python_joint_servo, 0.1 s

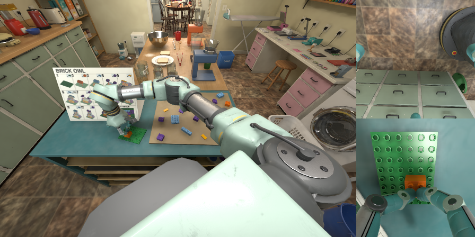R joints 79 8 -87 75 -136 108 111, 537 12 909, 0 0 -100, -20 98 0, 62, tips 0 -8 146, 8 4 147, -86 50 137. L joints 104 80 -85 118 -128 133 -100, 359 429 1095, 0 0 -100, 0 -100 0, 142, tips 0 82 147, 71 -41 147, -71 -41 147. Torso joints 405. Base. Head -32 50. Camera 91 -38 1435, 54 -34 -77, -53 -85 0
right.servo_j([1.374, 0.133, -1.515, 1.314, -2.369, 1.879, 1.945])
right.gripper.move(0.062)
right.move_thumb(0.000, -0.008, 0.146)
right.move_index(0.008, 0.004, 0.147)
right.move_middle(-0.086, 0.050, 0.137)
left.servo_j([1.821, 1.400, -1.490, 2.053, -2.237, 2.326, -1.749])
left.gripper.move(0.142)
left.move_thumb(0.000, 0.082, 0.147)
left.move_index(0.071, -0.041, 0.147)
left.move_middle(-0.071, -0.041, 0.147)
torso.move(0.405)
base.move(0.000, 0.000, 0.000)
head.move(-0.557, 0.873)

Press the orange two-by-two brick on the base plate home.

right.servo_j([1.367, 0.134, -1.517, 1.310, -2.373, 1.872, 1.946])
right.gripper.move(0.061)
right.move_index(0.007, 0.004, 0.147)
right.move_middle(-0.086, 0.049, 0.137)
head.move(-0.556, 0.873)
